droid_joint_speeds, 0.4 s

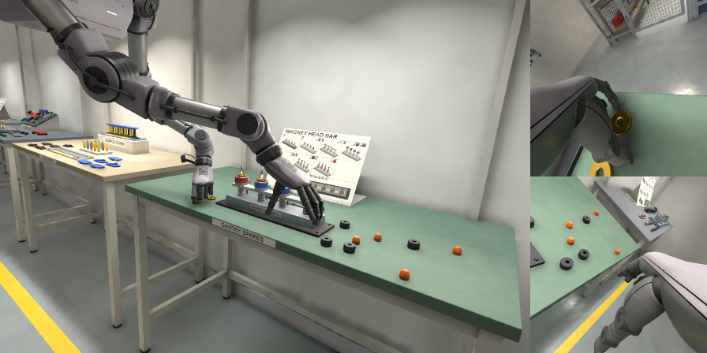R joints 32 -16 47 157 43 -164, 623 8 984, 0 0 -100, 100 0 0, 96, tips 15 -12 123, 26 105 124, 5 106 125, -16 106 122, -40 102 103. L joints -28 23 94 63 -55 -84, 205 305 861, 0 0 -100, -42 91 0, 25, tips 16 -19 108, 23 -74 110, 5 -44 74, -11 -40 66, -27 -38 59. Torso joints 717. Base. Camera 756 -685 1235, -28 93 -23, 95 30 5

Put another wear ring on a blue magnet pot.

[0.00, 0.00, 0.00, 0.00, 0.00, 0.00, 0.00, 0.000, 0.000, 0.000, 0.000, 0.000, 0.000, 0.000, 0.000, 0.000, 0.000, 0.000, 0.000, 0.000, 0.000, 0.000, 0.02, -0.01, -0.05, 0.01, 0.00, -0.04, 0.80, 0.000, 0.003, 0.000, -0.001, 0.009, -0.001, 0.000, 0.000, 0.000, 0.000, 0.000, 0.000, 0.000, 0.000, -0.003, 0.000, 0.000, 0.000, 0.000]
